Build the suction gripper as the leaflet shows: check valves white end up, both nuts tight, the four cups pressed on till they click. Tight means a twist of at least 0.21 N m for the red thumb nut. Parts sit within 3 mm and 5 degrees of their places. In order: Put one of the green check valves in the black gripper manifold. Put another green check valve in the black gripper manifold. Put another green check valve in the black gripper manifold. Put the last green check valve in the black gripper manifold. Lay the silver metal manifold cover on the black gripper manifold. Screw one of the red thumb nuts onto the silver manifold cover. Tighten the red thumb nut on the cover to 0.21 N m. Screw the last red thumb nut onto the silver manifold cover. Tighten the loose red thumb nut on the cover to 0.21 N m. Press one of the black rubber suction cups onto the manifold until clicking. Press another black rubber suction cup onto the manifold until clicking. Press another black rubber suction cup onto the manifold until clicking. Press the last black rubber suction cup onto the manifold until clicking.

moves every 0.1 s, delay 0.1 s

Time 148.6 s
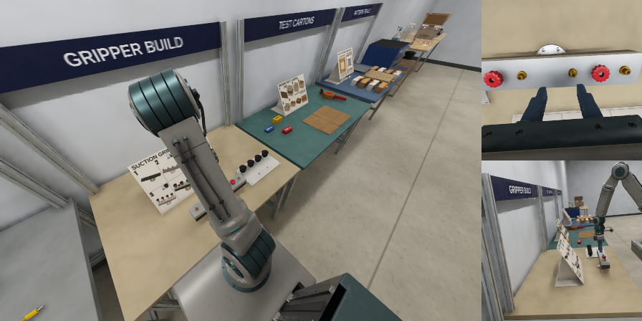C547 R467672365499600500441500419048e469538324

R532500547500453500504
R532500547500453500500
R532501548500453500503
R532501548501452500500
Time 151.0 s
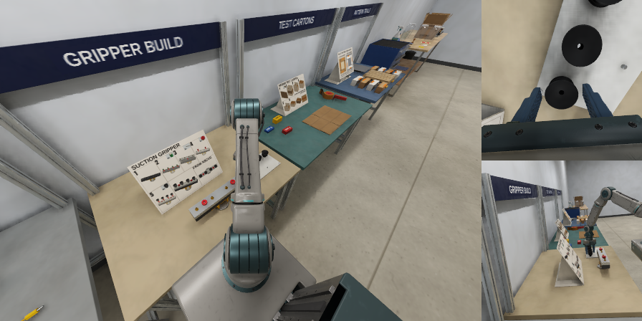C547 R502699416500600499592499462062e503569364

hold
hold
R500500500500500500460
R499500500500500500460
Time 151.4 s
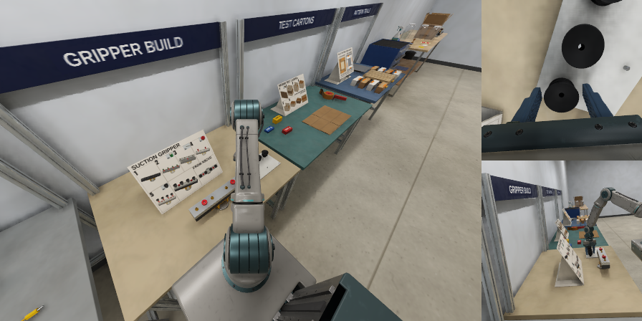C547 R502700416500600499592500462047e503571365

R500500500500500500460
R500500500500500500490
R500500500500500500490
R500500500500500500490
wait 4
R500491500
R498482498500499500500
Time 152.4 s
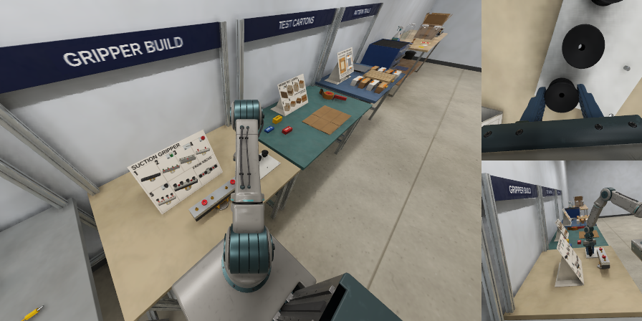C547 R502700416500600499592499462046e503570364

R487474489500493500500
R475470479500485500500
R467468473500476500500
R465468470500470500500
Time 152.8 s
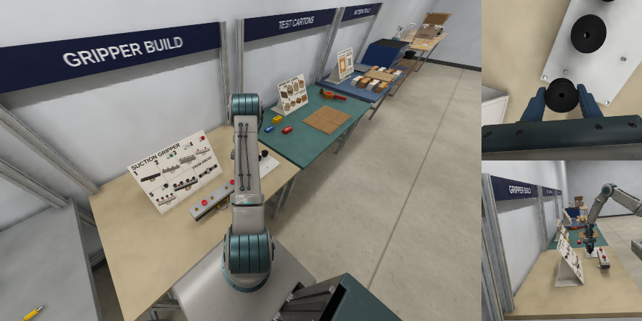C547 R497691412500600499596500471046e500562359

R463469467499468500500
R463469465499469500500
R463472463499471500500
R465476461500471500500
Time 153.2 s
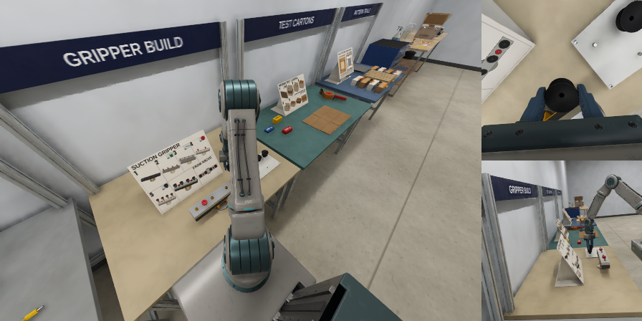C547 R482677399501600500599500515046e496549348

R467480457500470500500e497478474
R468483453499469500500e498480474
R471487451499469500500
R471491451499469500500
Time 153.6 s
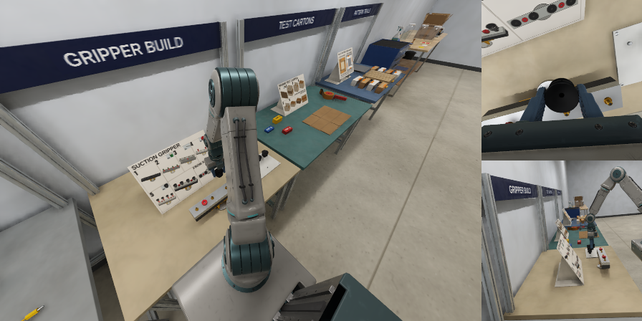C547 R466668379501600500580499560046e493538334

R472495449500470500500
R473497448499470500500
R474499447499468500500
R475500448499467500500
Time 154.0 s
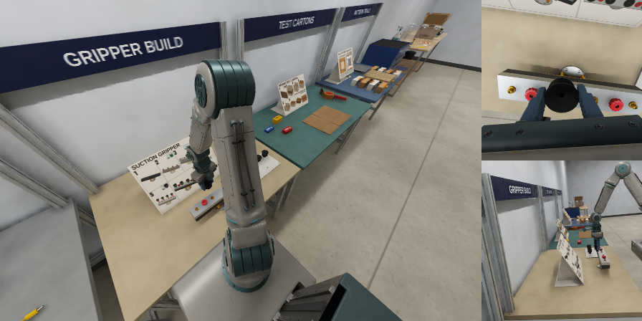C547 R456666361501600500552499586046e490534327

R477503452500473501500
R481505460500482501500
R489511476499491500500
R496514491
